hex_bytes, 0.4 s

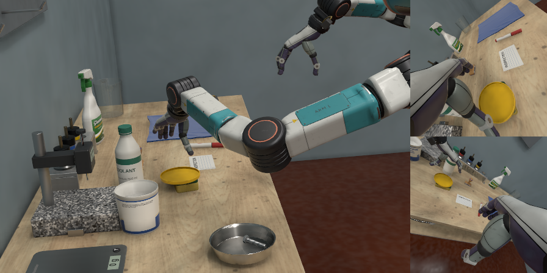R 241 424 1807, 0 100 0, -95 0 31, 89, tips 15 -4 122, 21 99 120, 4 100 123, -12 100 119, -29 98 100. L -116 586 1675, 0 100 6, 43 5 -90, 93, tips 15 30 110, 21 -122 106, 4 -125 110, -12 -125 107, -30 -118 84. Camera 714, -2 32 95, 100 7 0

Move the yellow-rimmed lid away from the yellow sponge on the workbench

7FF8008008008008000C28008008008008008008008008008008008008008008008287B68657767DE8A2000800800800800800800800800800800800800800800800
